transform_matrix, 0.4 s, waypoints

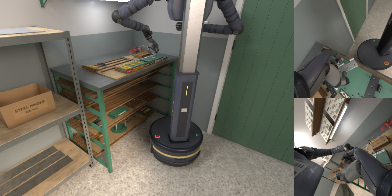R 235 -6 1221, -75 66 9, 66 75 -1, 45, tips 15 17 124, 21 77 125, 4 77 125, -12 78 122, -27 80 109. L 277 225 963, -16 17 -97, -26 94 21, 17, tips 17 -24 107, 17 -68 108, 6 -45 63, -10 -43 56, -22 -42 51. Base. Camera -1298 386 1314, 88 -6 -46, -6 -100 1
right matrix: 0.078 0.657 -0.750 0.235 -0.052 0.754 0.655 -0.006 0.996 -0.012 0.093 1.221; gripper: 0.045; thumb: 0.015 0.017 0.124; index: 0.021 0.077 0.125; middle: 0.004 0.077 0.125; ring: -0.012 0.078 0.122; little: -0.027 0.080 0.109
left matrix: -0.952 -0.263 -0.160 0.277 -0.289 0.942 0.173 0.225 0.105 0.211 -0.972 0.963; gripper: 0.017; thumb: 0.017 -0.024 0.107; index: 0.017 -0.068 0.108; middle: 0.006 -0.045 0.063; ring: -0.010 -0.043 0.056; little: -0.022 -0.042 0.051
base: 0.000 0.000 0.000

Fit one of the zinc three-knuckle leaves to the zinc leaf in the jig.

right matrix: 0.078 0.657 -0.750 0.235 -0.052 0.754 0.655 -0.007 0.996 -0.012 0.093 1.221; thumb: 0.015 0.016 0.124; index: 0.021 0.078 0.126; middle: 0.004 0.076 0.125; ring: -0.012 0.077 0.122
left matrix: -0.734 -0.677 -0.049 0.302 -0.679 0.734 0.031 0.223 0.015 0.056 -0.998 0.941; gripper: 0.002; thumb: 0.017 -0.031 0.104; index: 0.018 -0.060 0.105; ring: -0.011 -0.042 0.056; little: -0.021 -0.041 0.052
